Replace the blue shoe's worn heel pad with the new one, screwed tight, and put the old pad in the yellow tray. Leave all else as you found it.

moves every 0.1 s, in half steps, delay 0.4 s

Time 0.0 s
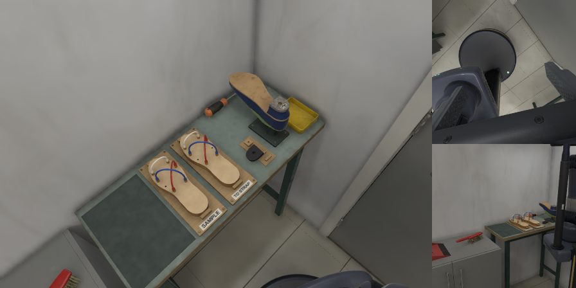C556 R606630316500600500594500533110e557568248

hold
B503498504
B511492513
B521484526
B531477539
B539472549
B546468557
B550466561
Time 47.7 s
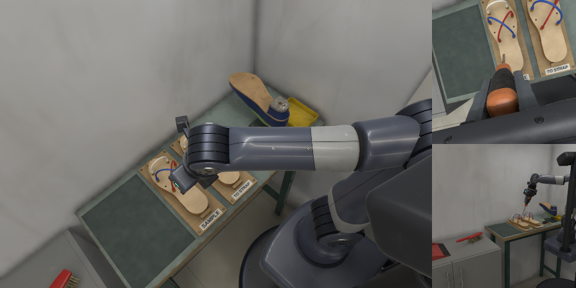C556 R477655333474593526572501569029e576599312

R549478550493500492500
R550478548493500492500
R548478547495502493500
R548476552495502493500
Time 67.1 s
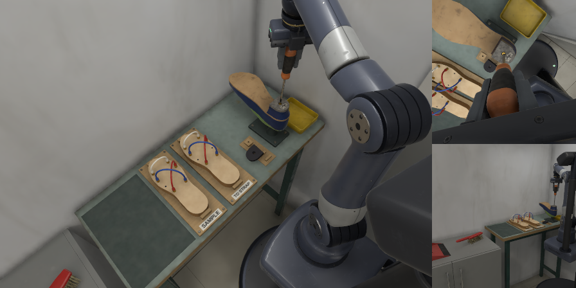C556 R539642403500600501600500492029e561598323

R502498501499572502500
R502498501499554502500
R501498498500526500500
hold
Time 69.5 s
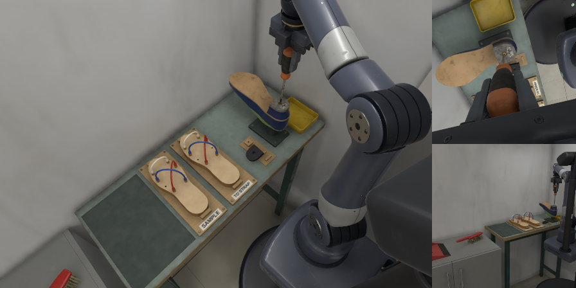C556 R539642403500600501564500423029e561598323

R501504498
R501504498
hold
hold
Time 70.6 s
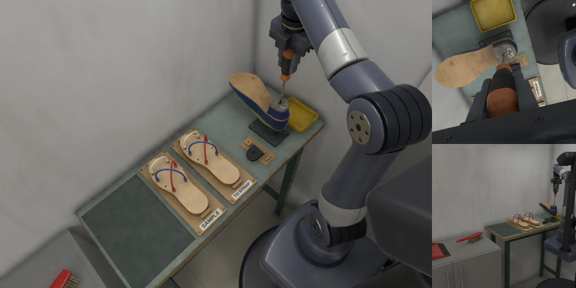C556 R539643403500600501564501423029e561598322

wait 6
R500502500
hold
R500502500500496500500
R500504500500490500500
R500504500500486500500
R500502500500484500500
R500502500500484500500
R500502500500482500500
R500504500500482500500
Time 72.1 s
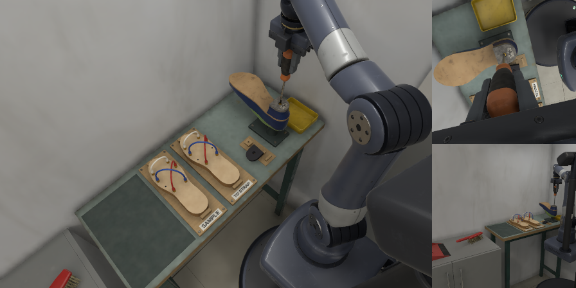C556 R539643403500600502568501427029e561598322

R500504500500484500500
R501502498500484500500
R501502498500484500500
R499504502498484499500
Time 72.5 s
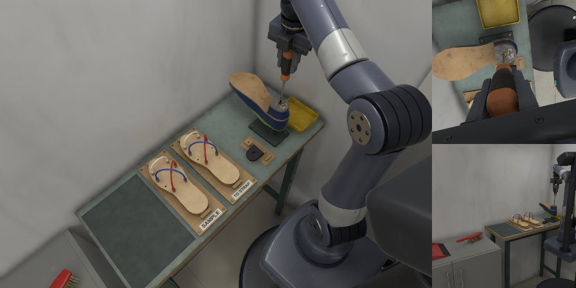C556 R539643403500600502577501436029e561598322

R499504502498484499500
R503504499500484500500
R504502500499484502500
R501502503498484499500
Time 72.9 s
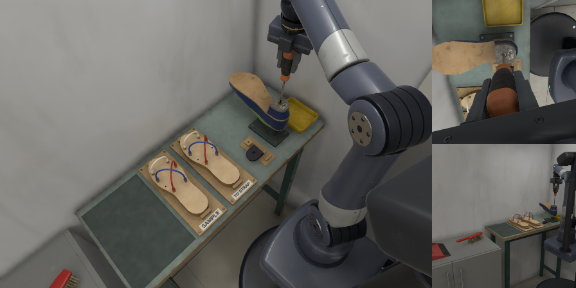C556 R539643403500600502584501446029e561598322

R500502504498484499500
R503502499502484501500
R501502498503484499500
R501502498503484499500
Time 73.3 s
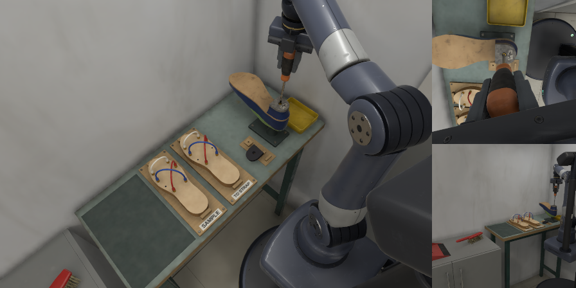C556 R539644403500600501590501457029e561598322

R499502502501484498500
R500500500500506500500
hold
hold
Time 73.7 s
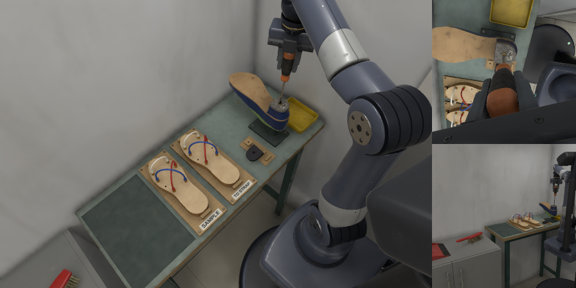C556 R539644403500600502595501468029e561598322

hold
hold
hold
R502502501
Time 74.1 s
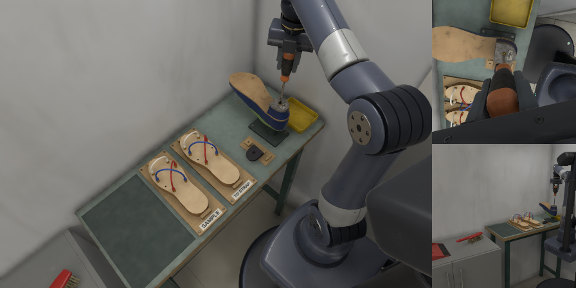C556 R539644403500600502594501466029e561598322

hold
R500504500
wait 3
R502502501
R502504501
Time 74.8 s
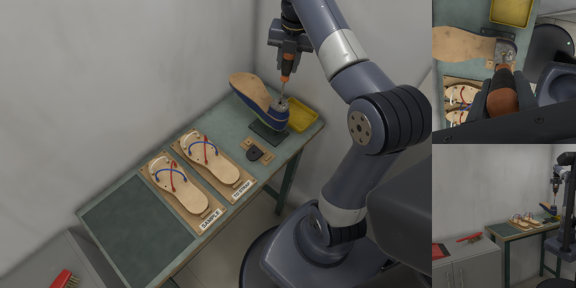C556 R539644403500600501594501466029e561598322

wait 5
R499506502
hold
R501506503500492500500
R501506503500478500500
R502508501500466500500
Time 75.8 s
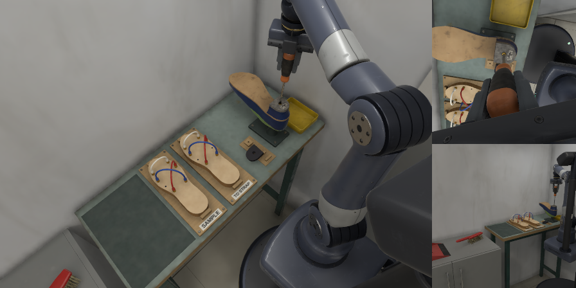C556 R539644403499600502594501466029e561598322

R503506499502464501500
R498506499501464498500
R498506499501464498500
R502508501500464500500
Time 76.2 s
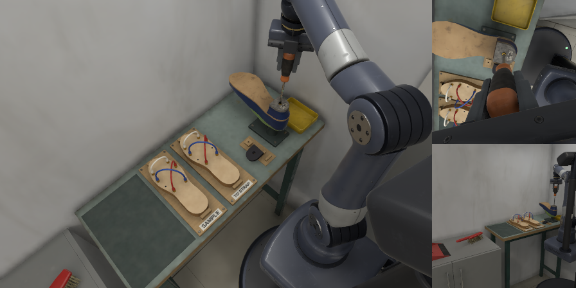C556 R539644403499600501597501476029e561598322

R502508501500462500500
R501506503498462499500
R501506503498464499500
R502508501500464500500
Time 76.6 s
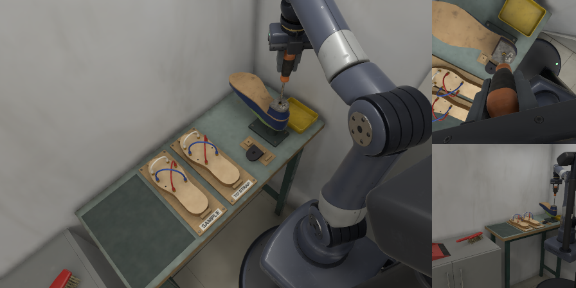C556 R539644403499600502600501506029e562598321

R502508501500464500500
R498506499501464498500
R498506499501464498500
R500508500500464500500
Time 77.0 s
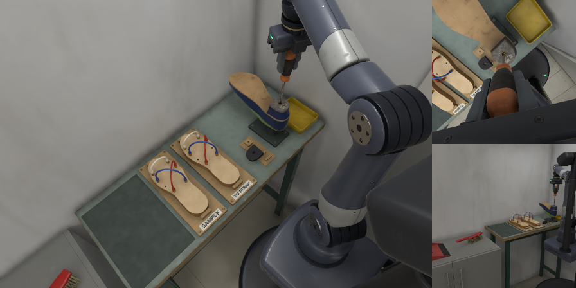C556 R539644403498600502594501533029e561598322

R500508500500464500500
R500506500500462500500
R499506502498462499500
R499508502498464499500
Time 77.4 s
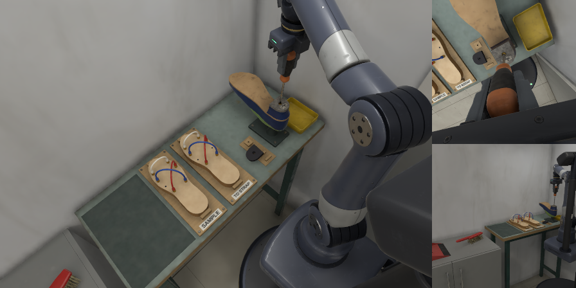C556 R539644403499600502582500557029e562598321

R500508500500464500500
R500508500500464500500
R501506498500464500500
R501506498500464500500
